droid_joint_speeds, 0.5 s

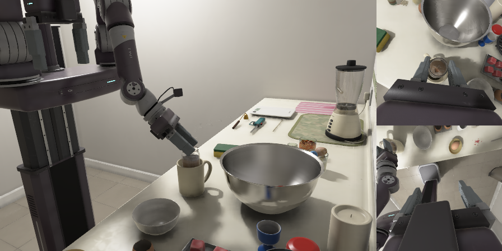R joints 12 2 0 124 0 53 -12, 340 -247 412, 0 0 -100, 0 -100 0, 94. L joints -40 24 76 55 -91 37 -37, 484 14 145, 65 25 -72, 36 -93 0, 45. Torso joints 930. Camera 875 -653 457, -49 82 -31, 87 50 -5

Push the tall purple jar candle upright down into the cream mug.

[0.00, 0.00, 0.00, 0.00, 0.00, 0.00, 0.00, 0.00, 0.00, 0.17, 0.02, -0.14, -0.07, 0.00, 0.09, 0.68, 0.000]
